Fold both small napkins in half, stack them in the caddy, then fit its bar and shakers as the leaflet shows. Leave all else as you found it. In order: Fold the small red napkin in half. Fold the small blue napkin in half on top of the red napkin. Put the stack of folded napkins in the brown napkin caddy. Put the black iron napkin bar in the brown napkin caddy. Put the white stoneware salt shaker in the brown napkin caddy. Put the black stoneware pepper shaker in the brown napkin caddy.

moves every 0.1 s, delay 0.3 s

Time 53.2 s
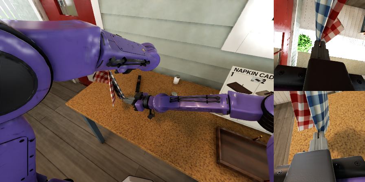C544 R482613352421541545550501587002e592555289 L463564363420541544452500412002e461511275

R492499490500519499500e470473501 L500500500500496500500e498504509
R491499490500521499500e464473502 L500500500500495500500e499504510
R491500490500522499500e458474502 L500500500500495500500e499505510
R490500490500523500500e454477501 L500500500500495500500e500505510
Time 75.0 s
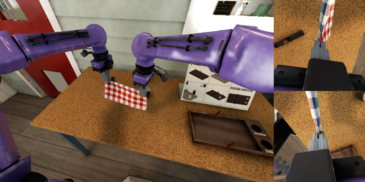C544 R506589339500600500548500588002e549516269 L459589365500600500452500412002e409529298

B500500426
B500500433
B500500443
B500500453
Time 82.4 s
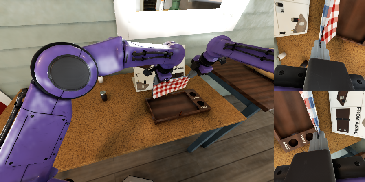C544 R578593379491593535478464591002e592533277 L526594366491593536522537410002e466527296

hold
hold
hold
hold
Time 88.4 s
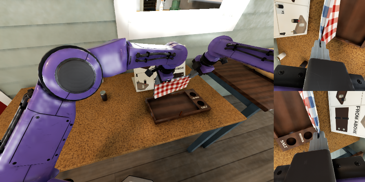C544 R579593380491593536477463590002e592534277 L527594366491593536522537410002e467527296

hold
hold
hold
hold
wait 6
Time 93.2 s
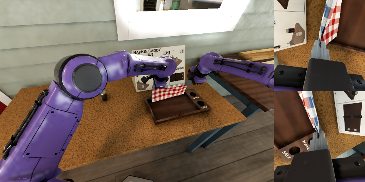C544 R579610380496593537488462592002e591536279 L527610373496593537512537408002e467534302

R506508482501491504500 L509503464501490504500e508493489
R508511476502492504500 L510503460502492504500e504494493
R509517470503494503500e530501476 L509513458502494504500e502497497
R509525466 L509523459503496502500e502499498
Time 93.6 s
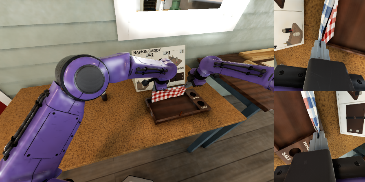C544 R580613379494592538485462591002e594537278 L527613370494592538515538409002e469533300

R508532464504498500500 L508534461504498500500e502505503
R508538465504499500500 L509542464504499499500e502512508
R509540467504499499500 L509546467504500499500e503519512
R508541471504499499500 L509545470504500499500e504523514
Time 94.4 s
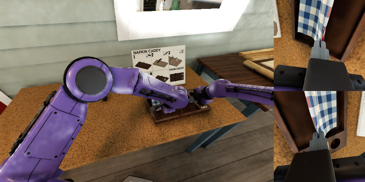C544 R585629360488589543479455587002e607537266 L533629347488589543521545413002e471537301

hold
hold
R500500500
hold
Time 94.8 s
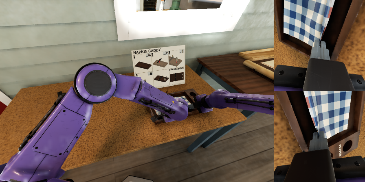C544 R586637355488588546479453586002e607537266 L534637342488588546522547415002e471542305

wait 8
L501498498
R500500500500500500514 L501497496500500500514
R500500500500500500509 L501497495500500500509
hold
hold
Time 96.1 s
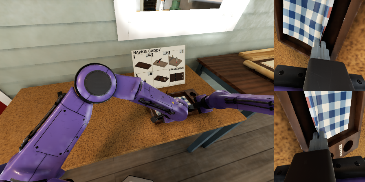C544 R586637355488588546479453586002e607537266 L534638342488588546522547415002e471542305

R500498499 L500498499
R501489495 L500489498
R502476491 L500476496499500500500
R504457488497500499500 L498457495497500499500
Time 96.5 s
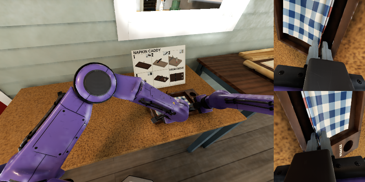C544 R586637356488588546479453586011e607537266 L534637341489588546522547415011e471542304

R507444483493500498540 L491444497494500498540e470475499
R518445469488500497540 L470450502492499497540e452475504
R531455453485500496540 L446466509491498497530e437479509
R544470438483500496540 L427485514492498498500e427485510
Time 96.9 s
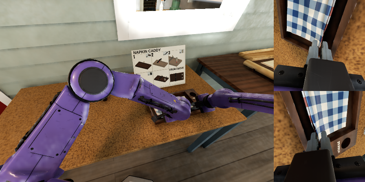C544 R587632353488588545479453586011e608534262 L534631340489589545522546414011e470538303

R549480432482500496531 L422497515493497498500e426491508
R541489442485500497500 L435503511495498499500e440497505
R529494458489499497500 L454504507
R519498472492499498500 L469504504497499500500
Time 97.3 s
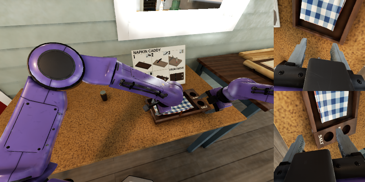C544 R594616342492594534477465591090e611529248 L522618342491592537524538411058e453531305

R515499479494500498500 L477503504
R513499481495500499500 L480502504498499500500
R509501480494499500500e484481498 L481502503
R509500480494499500500e451454514 L481502503499499500500
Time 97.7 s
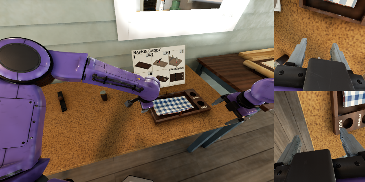C544 R605613326494598521476478595094e615529236 L505619345492594533526534410058e437530306

R512497483496500499500e436445521 L481502503
R515494484497501497500e443456517 L478502503498499499500
R525493472495501497500e448467512 L463503507497499499500
R535493454490501496500e450474509 L445503511496498499500e448511494
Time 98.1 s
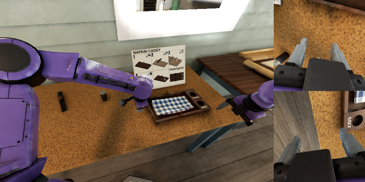C544 R608614320494599515475484595094e610525235 L498620346492594532527533409058e431530306

R538493448489501497500e455479509 L428504514495498499500e434516488
R532491453490500497500e465486507 L417506516495497498500e428521482
R519493469493500498500e479492505 L412507517494497498500e429524477
R511496483 L412508517494497498500e433528474
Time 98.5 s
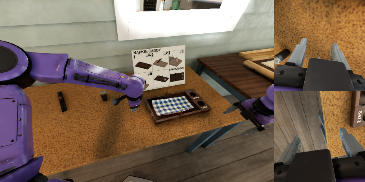C544 R615613312497599510476490596094e593512240 L489621348492595529528530409058e422531305

L413508517494498499500e440530472
L415507518494498499500e447531471
L414507518494497499500e454531471
L413506519494497498500e462530473
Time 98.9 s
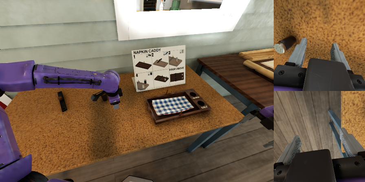C544 R623610300499600501476499597094e585508241 L463622354494597523531524408058e400538300

L413505518494497498500e468529475
L414505518494497499500e475527479
L415506518494497499500
L415507519495497499500
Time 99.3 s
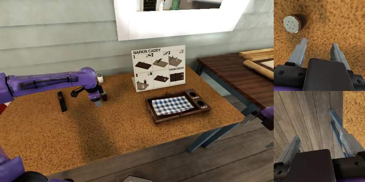C544 R623610299499600500476499597094e584508242 L436624360496598517534517408058e384548291

L414508520495497499500
L413508520495497499500
L413507518494497499500
L414507516494497499500
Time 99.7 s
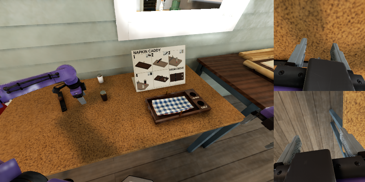C544 R623610299499600500476499597094e584508242 L410626366498599510537510408058e377556285

L424509514495498499500e512508521
L437512512e512511522
L458518508498499500500
L476522505
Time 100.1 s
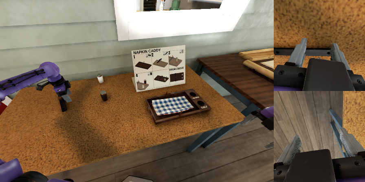C544 R623610299500600500476499597094e584508242 L384629371500600503540503408058e378558287

L490519503
hold
L499505501
hold
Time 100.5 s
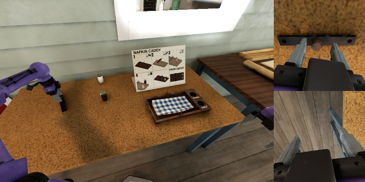C544 R623610299500600500476500597094e584508242 L367634374501600500541499409058e381562293

hold
hold
L500499500500500500460
L500499500500500500460
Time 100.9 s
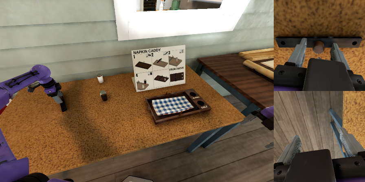C544 R623610299500600500476500597094e584508242 L366637375500600500541500409058e382563295

L500499500500500500460
L500500500500500500490
L500496500501500500490
L501485501501500500490
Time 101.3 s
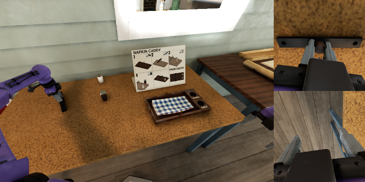C544 R623610299500600500476500597094e584508242 L366637375500600500541500409025e382563294

L508475497
L526466488500500500500
L545466476e481490469
L562471466e477497462
L571477461e478505463
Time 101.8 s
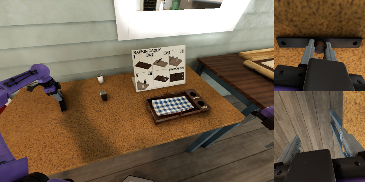C544 R624610299500600500476500597094e584508241 L367635374500600500541500409025e381561293

L576482458
L577484458
L577485458
L577486458
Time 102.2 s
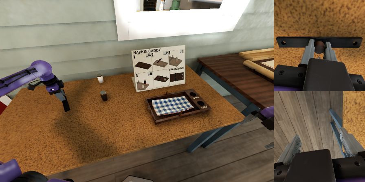C544 R623610299500600500476500597094e584508242 L382626366500600501541501409025e375560283

L577487457
L577486457e503489502
L577485458e508478507
L577484460e514470513
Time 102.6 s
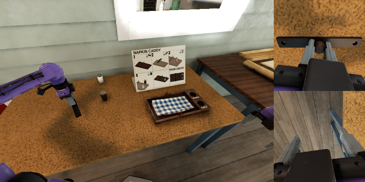C544 R623610299500600500476500597094e584508242 L406621353500600501541501409025e371562276

L575484461
L569485464
L556487470
L540491478
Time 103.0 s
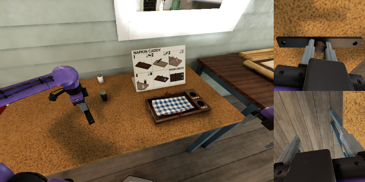C544 R623610299500600500476500597094e584508242 L429617340500600501541501409025e373556278

L523494487
hold
hold
L501499499
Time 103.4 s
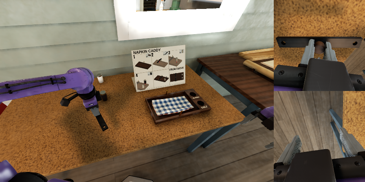C544 R623610299500600500476500597094e584508242 L448613330499600500541501409025e380545282

hold
hold
B500500495
B500500484
B500500469
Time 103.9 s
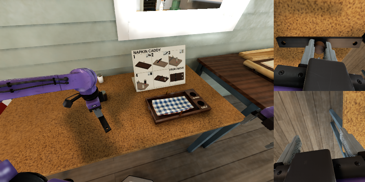C544 R623610299500600500476500597094e584508242 L450613329500600500541500409025e381543283

R501500498 B500500455
R502501498 L502498500 B500500443
L502498500 B500500433
B500500426
